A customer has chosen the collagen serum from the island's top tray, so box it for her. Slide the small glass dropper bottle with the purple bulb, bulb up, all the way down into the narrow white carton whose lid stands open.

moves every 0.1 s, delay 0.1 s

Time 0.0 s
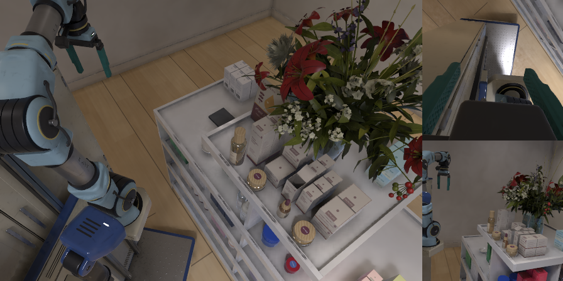C553 R411643422500600500598500481080e414599333

hold
R506500499
R516501498500501500500
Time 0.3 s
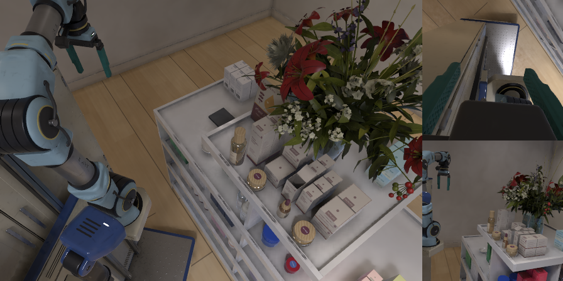C553 R411643422500600500598500481080e414599333

R529502497500503500500
R541502495500504500500
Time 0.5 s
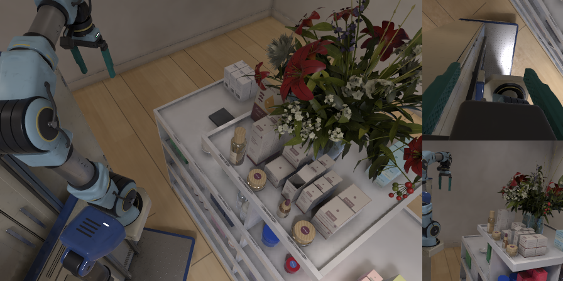C553 R416644421500600500598500480080e414599332

R549503493500505500500
R552503491500506500500
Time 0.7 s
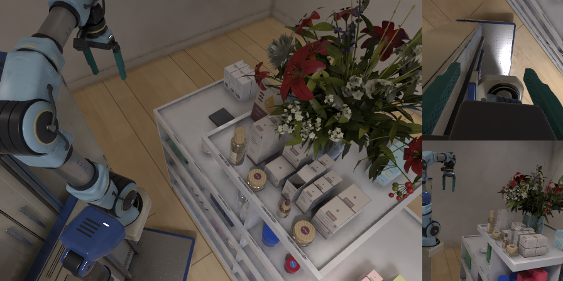C553 R425644420500600500597500477080e414599332

R552503489500507500500
R551503487500508500500
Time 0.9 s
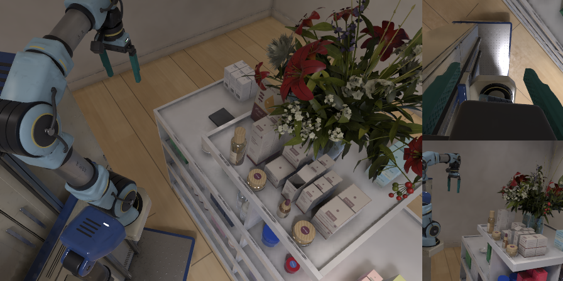C553 R437645418500600500596500472080e414599332

R551504483500508499500
R550504479500508499500
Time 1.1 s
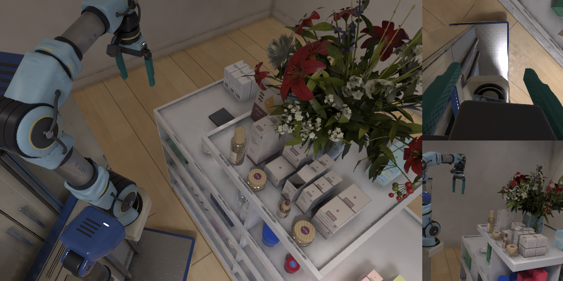C553 R448646415499600500594500466080e414599332

R547504475501509499500
R545504472501510499500
